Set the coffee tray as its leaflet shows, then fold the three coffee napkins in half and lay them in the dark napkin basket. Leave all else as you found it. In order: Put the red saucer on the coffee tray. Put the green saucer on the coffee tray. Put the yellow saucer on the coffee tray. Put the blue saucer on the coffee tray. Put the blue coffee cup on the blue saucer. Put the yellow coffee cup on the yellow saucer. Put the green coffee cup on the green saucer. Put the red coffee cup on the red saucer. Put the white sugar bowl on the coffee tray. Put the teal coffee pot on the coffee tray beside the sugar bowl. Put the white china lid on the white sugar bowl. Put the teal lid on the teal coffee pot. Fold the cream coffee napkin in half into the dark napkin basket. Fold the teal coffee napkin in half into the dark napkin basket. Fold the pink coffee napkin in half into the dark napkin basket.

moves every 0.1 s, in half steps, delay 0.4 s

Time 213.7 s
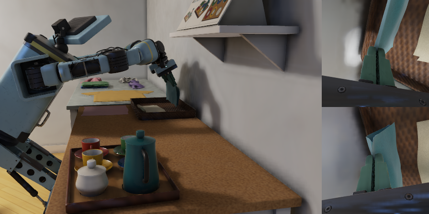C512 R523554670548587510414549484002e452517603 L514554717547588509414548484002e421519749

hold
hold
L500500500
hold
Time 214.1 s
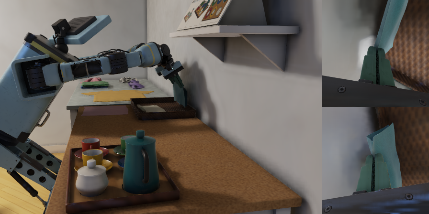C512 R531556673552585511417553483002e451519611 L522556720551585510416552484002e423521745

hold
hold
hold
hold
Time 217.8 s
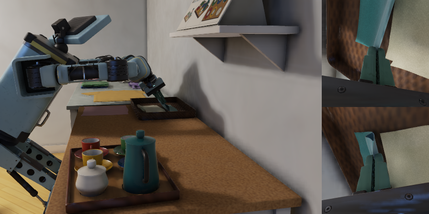C512 R505578668552585510417553483002e454526589 L497578715552585510417553483002e413531764

R478518494 L477518496
R481518496 L479518498
R483518495 L481518497
R489510498
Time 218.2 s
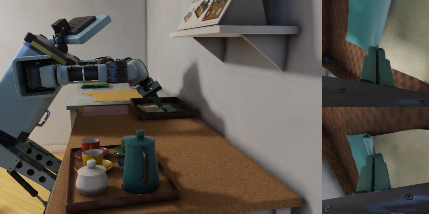C512 R500583667552585510417553483002e454529587 L491583714552585510417553484002e411532767

hold
R500500500 L500500502
hold
R500500500500500500514 L500500500500500500515
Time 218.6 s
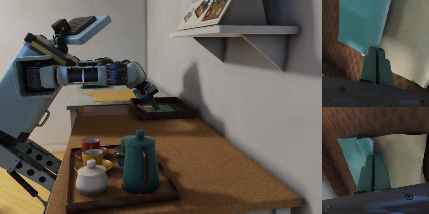C512 R496586666552585510417553483002e454530585 L487586713552585510417553484002e410534768

R502500500500500500507 L500500500500500500507
L500498502
hold
R498498500500500500507 L500498500500500500506
hold
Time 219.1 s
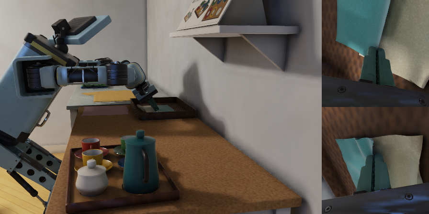C512 R496586666552585510417553483008e454530585 L487586713552585510417553484008e410534768

hold
L500498500
R500500500500500500504 L500498500500500500505
R498496500 L500496498
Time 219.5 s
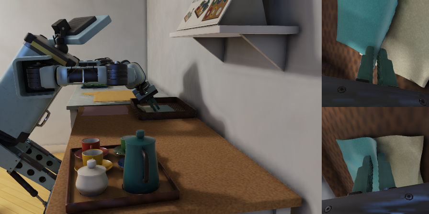C512 R496586666552585510417553483014e454530585 L487586714552585510417553484014e410534768

R496492499500500502500 L498492498500500502500
R492484500499500504500 L491484498499500504500
R487478498498500509506e499476504 L487478498499500506506
R476466501496500513500e499474504 L475466499498500513500
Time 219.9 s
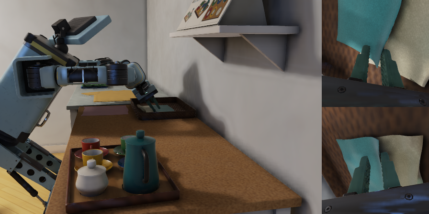C512 R496586666552585510417553484018e454530585 L487586714552585510417553484019e410534768

R465458501497500517505e498476502 L465456501497500517504
R452456503496500523500e498472509 L456454502496500521500
R444454505495500525503e498474509 L446454506495502525504
R430468505495502525500e498482511 L430466507495502525500e481478518
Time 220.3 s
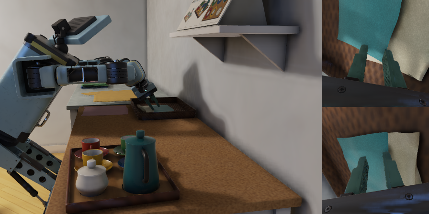C512 R494582666548587509414549483024e454526585 L485582713548587510415549483025e410531768

R417486504495502525503 L418482508495502525500e477482521
R411494505496502523500 L412490509495500525500e474488523
R407504506495502525500 L407506512495500527505e472502526
R408502507495502525500 L406504510497502525500e469502528
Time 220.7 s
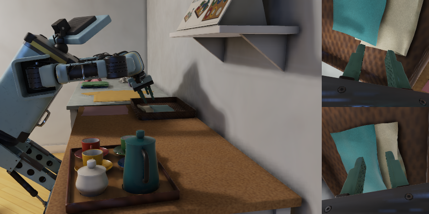C512 R483573667533594507407533482032e453521587 L474572714533594506408534483033e407526771

R406506508496502523504 L406506508497502525500e468500526
R407508506496502519500 L409508505496502521500
R411512505497502517500 L414516506497502517500
R418520506498502513500 L418526506498500513500
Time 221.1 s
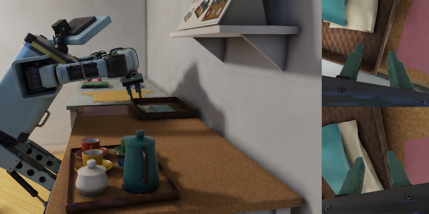C512 R464571668515599503403515482035e454521590 L455571716516599503403516482038e400524777

R422524507499500506500 L425526502499500506505
R427528504 L431528499
R437528500 L438526498498500502497
R453522499 L453520499
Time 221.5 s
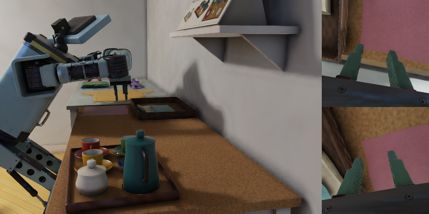C512 R444574669502600500401502484039e454523593 L435573717502600500401502484038e393526783

R467516500 L467516500
R484508501 L484508501
hold
hold
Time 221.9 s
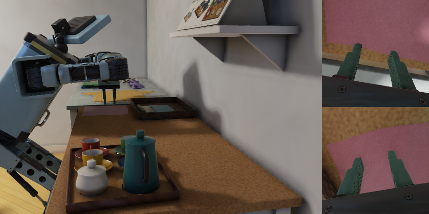C512 R429579669500600500401500483039e454526597 L421579717500600499401500484040e387529787

hold
hold
R500512500 L500514498e502500500
R498526500e500510500 L500528498e504506499
R498532498 L502534498
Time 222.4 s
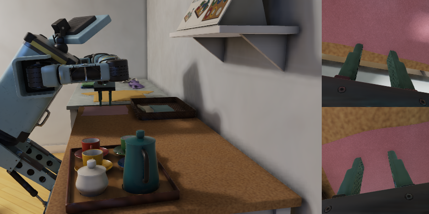C512 R426581670500600500401500483039e454526598 L418580717500600499401500484040e386530788

R500530500 L500532498
R500530500 L498530498
R498524500 L500526500
R498518500 L500518500
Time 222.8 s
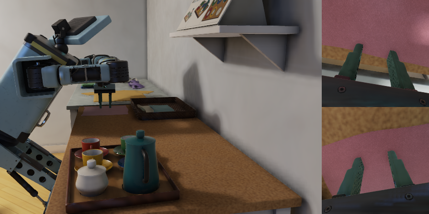C512 R426585669500600500401500484039e454528598 L418585717500600500401500484040e386531787

R500514500 L500512500
R500512500 L500510498
R500510500 L500510498
hold
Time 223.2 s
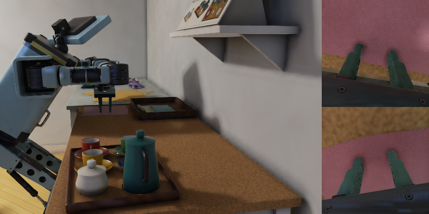C512 R426591669500600500401500484039e454531598 L418591717500600499401500484040e386534787

R500508500 L500508500
hold
L500508498500500500500
hold
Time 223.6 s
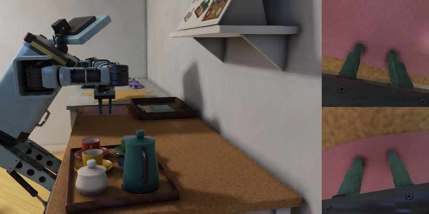C512 R426592669500600500401500483039e454532598 L418591717500600500401500484040e387534787

hold
R500508500500500500494 L500508500498500500494
hold
hold
hold
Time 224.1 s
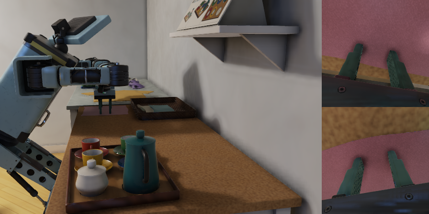C512 R426592669500600500401500483039e454532598 L418591717500600500401500484040e387534787

R502508500500500500494 L500508500500500500493
hold
R502508500500502500493 L500508500500500500494
hold
R502508500500500500494 L500508500498500500493
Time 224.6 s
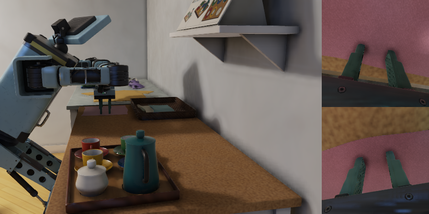C512 R425592669500600500401500483029e454532598 L418591717500600500401500484029e387534787

hold
R502508500500500500493 L500508502500500500494
hold
R502508500500500500496 L500508500500500500496
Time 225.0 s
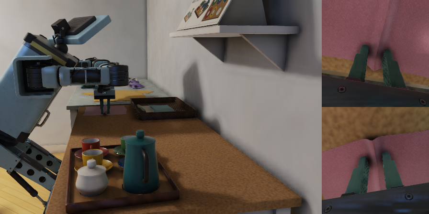C512 R425592669500600500401500484017e454532598 L418591716500600500401500484017e387535787

hold
R502508500500500500495 L502508502500500502495
hold
L502508502
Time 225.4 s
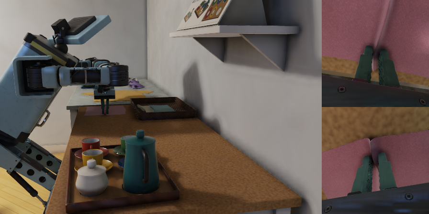C512 R425592669500600500401500484006e454532598 L418591716500600500401500484006e387535787

hold
hold
R502496500 L502498502
R502486500 L502488502
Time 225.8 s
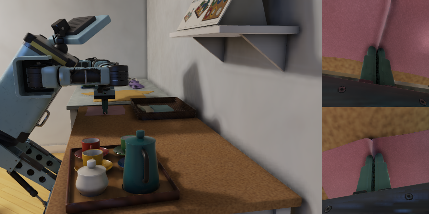C512 R425592669500600500401500484002e454532598 L418591716500600500401500484002e387535787

R502474500 L502476502
R502468500 L500468502
R504462499 L502462502
R508454498 L504458501e500472500
R508450498 L506452501500500500500
R510448498 L508448500
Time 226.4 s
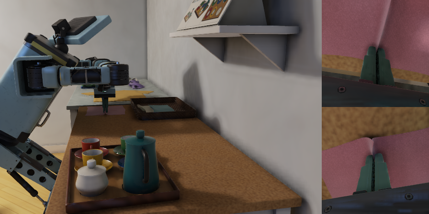C512 R426588669500600500401500484002e454530598 L418588717500600500401500484002e387533787

R512446498 L511446502
R512444500 L515444501
R518444499 L520444500
R528444499500500498500 L526444499500500498500
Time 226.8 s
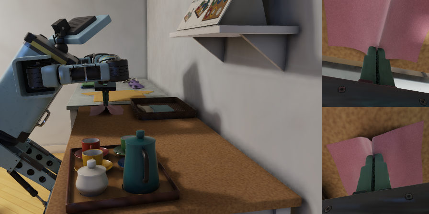C512 R427578669500600501401500484002e454524597 L419578717500600500401500484002e387527787

R538444499499500496500 L536444499
R547446499499498496500e494466489 L542446498501498496500
R553450498499498496500 L549450501503498495500e521468480
R557454497501498494500 L553452502503500495500
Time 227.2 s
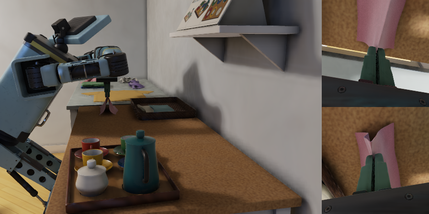C512 R431566669500600501401500484002e453518595 L423566717500600500401500484002e389522785

R559460499501500494500 L562456502501500494500
R565464498500500492500 L567462501502498489500
R571474499502500487500 L572474503504498487500
R577482497503498483500 L578484503503498485500
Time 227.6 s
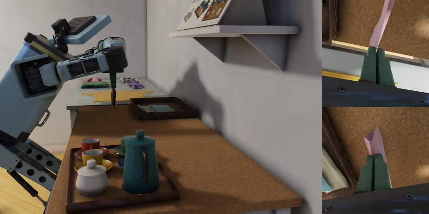C512 R441554669503600501402503483002e451512594 L433554717503600500401503483002e394516781

R582492501503498483500 L582494503503498483500e524494477
R586500502503500483500 L582500503505500483500e523498479
R586504502503500481500 L582504503504500481500e523500479
R586504500503500481500 L584506500504498481500e524502477
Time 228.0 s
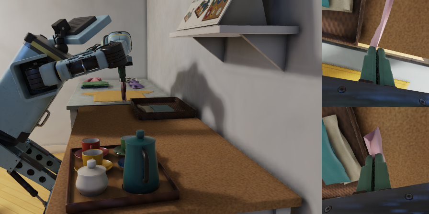C512 R453548669508600502402509483002e451510593 L445547717509600501402509483002e398514777

R584506500503500481500 L584506500504498481500e526504475
R584508502503498481500 L582506503504500481500e524502475
R582508505503498483500 L582504505503500483500
R580508505503500483500 L580506505503500483500
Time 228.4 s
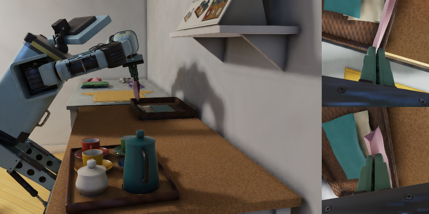C512 R471547669520598504404521482002e451509593 L463546717520598503404521482002e403513772

R578510503503500483500 L574512506503500483500
R574510504503500485500 L571512507503498485500
R570512505504500487500 L567512508504498487500
R570514505502500487500 L565512508504500487500
